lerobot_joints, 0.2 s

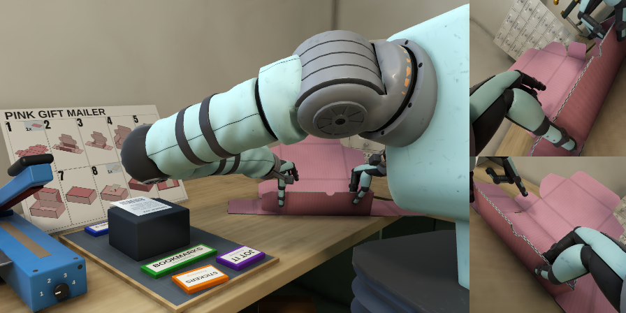R joints 77 57 -87 131 45 -88 141, 462 -89 847, 16 25 -96, 99 -8 15, 0, tips 14 30 104, 18 40 105, 4 38 104. L joints 59 54 -63 106 45 -24 37, 543 46 861, 29 -37 -88, -54 70 -47, 61, tips 13 11 103, 13 -89 104, 5 -37 62. Torso joints 204. Base. Camera -319 511 1118, 92 -34 -17, -34 -94 1
{"right_j1.pos": 77.2, "right_j2.pos": 56.7, "right_j3.pos": -87.3, "right_j4.pos": 130.7, "right_j5.pos": 44.6, "right_j6.pos": -87.9, "right_j7.pos": 141.5, "right_grip.pos": 0, "right_thumb_x.pos": 13.9, "right_thumb_y.pos": 29.6, "right_thumb_z.pos": 103.8, "right_index_x.pos": 17.6, "right_index_y.pos": 40.1, "right_index_z.pos": 104.8, "right_middle_x.pos": 3.5, "right_middle_y.pos": 37.8, "right_middle_z.pos": 103.9, "left_j1.pos": 59.4, "left_j2.pos": 53.9, "left_j3.pos": -62.9, "left_j4.pos": 106.4, "left_j5.pos": 45.4, "left_j6.pos": -24.5, "left_j7.pos": 37.1, "left_grip.pos": 76, "left_thumb_x.pos": 12.8, "left_thumb_y.pos": 10.8, "left_thumb_z.pos": 103.1, "left_index_x.pos": 13.2, "left_index_y.pos": -89.3, "left_index_z.pos": 103.7, "left_middle_x.pos": 4.9, "left_middle_y.pos": -36.6, "left_middle_z.pos": 62.4, "t1.pos": 203.9, "forward.pos": 0.0, "left.pos": 0.0, "turn_left.pos": 0.0}

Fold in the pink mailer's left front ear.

{"right_j1.pos": 76.9, "right_j2.pos": 56.6, "right_j3.pos": -87.6, "right_j4.pos": 130.4, "right_j5.pos": 44.3, "right_j6.pos": -87.4, "right_j7.pos": 141.2, "right_grip.pos": 0, "right_thumb_x.pos": 13.6, "right_thumb_y.pos": 58.6, "right_thumb_z.pos": 89.8, "right_index_x.pos": 15.2, "right_index_y.pos": 19.5, "right_index_z.pos": 92.6, "right_middle_x.pos": 4.6, "right_middle_y.pos": 30.0, "right_middle_z.pos": 100.0, "left_j1.pos": 63.0, "left_j2.pos": 53.5, "left_j3.pos": -66.7, "left_j4.pos": 104.9, "left_j5.pos": 48.7, "left_j6.pos": -21.9, "left_j7.pos": 34.4, "left_grip.pos": 73, "left_thumb_x.pos": 13.5, "left_thumb_y.pos": 8.6, "left_thumb_z.pos": 103.9, "left_index_x.pos": 13.2, "left_index_y.pos": -89.4, "left_index_z.pos": 104.0, "left_middle_x.pos": 5.7, "left_middle_y.pos": -36.9, "left_middle_z.pos": 62.8, "t1.pos": 203.6, "forward.pos": 0.1, "left.pos": 0.0, "turn_left.pos": 0.0}
